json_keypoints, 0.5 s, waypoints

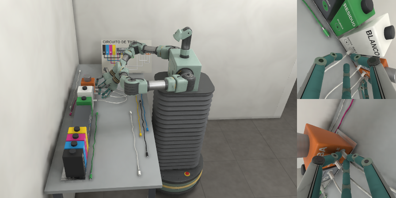R 639 -195 61, 71 0 -71, -71 0 -71, 11, tips 0 -22 147, 8 4 146, -8 4 146. L 603 14 113, 65 0 -76, 76 0 65, 24, tips 0 20 147, 18 -10 147, -17 -10 147. Base. Camera 477 1646 1181, -11 -82 -56, -99 10 4
{"right": {"points": [554.5, -195.4, 145.6, 650.3, -195.0, 71.7, 628.3, -194.9, 49.8], "thumb": [0.0, -22.4, 147.3], "index": [8.1, 4.4, 146.3], "middle": [-8.0, 4.1, 145.7]}, "left": {"points": [525.0, 13.6, 205.0, 619.4, 13.5, 127.6, 585.7, 13.6, 99.1], "thumb": [0.0, 19.9, 146.8], "index": [17.9, -9.8, 146.8], "middle": [-17.3, -9.9, 147.0]}, "base": [0.0, 0.0, 0.000]}

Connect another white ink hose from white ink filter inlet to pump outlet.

{"right": {"points": [565.0, -197.9, 147.9, 658.2, -198.1, 71.6, 644.3, -198.1, 57.2], "thumb": [0.0, -21.6, 147.6], "index": [-4.2, -4.4, 138.6], "middle": [4.6, -4.9, 137.5]}, "left": {"points": [526.1, 13.5, 204.4, 620.2, 13.5, 126.8, 586.8, 13.7, 98.6], "thumb": [0.0, 19.7, 146.8], "index": [18.1, -10.1, 147.2], "middle": [-17.8, -10.5, 146.9]}}
